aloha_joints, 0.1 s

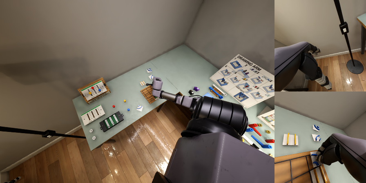R joints -19 35 88 -10 -60 89, 320 -594 49, 2 -7 -100, 34 -94 7, 0, tips 15 40 124, 21 54 126, 5 53 125, -12 42 56, -28 39 51. L joints 23 23 87 24 -73 -1, 593 425 213, 0 0 -100, -100 0 0, 96, tips 15 12 123, 26 -105 124, 5 -106 125, -16 -106 122, -40 -102 103. Torso joints 647. Base. Camera 193 -55 882, 24 -40 -88, -86 -52 0
[0.395, 0.406, 1.520, 0.412, -1.274, -0.021, 1.00, 0.015, 0.012, 0.123, 0.026, -0.105, 0.124, 0.005, -0.106, 0.125, -0.016, -0.106, 0.122, -0.040, -0.102, 0.103, -0.340, 0.603, 1.527, -0.170, -1.052, 1.551, 0.00, 0.015, 0.040, 0.124, 0.021, 0.054, 0.126, 0.005, 0.053, 0.125, -0.012, 0.042, 0.056, -0.028, 0.039, 0.051, 0.647, 0.000, 0.000, 0.000]

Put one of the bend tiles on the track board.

[0.393, 0.407, 1.523, 0.412, -1.274, -0.020, 1.00, 0.015, 0.012, 0.123, 0.026, -0.105, 0.124, 0.005, -0.106, 0.125, -0.016, -0.106, 0.122, -0.040, -0.102, 0.103, -0.370, 0.602, 1.527, -0.218, -0.989, 1.596, 0.00, 0.016, 0.048, 0.122, 0.020, 0.049, 0.124, 0.005, 0.050, 0.123, -0.012, 0.042, 0.056, -0.027, 0.040, 0.051, 0.647, 0.000, 0.000, 0.000]
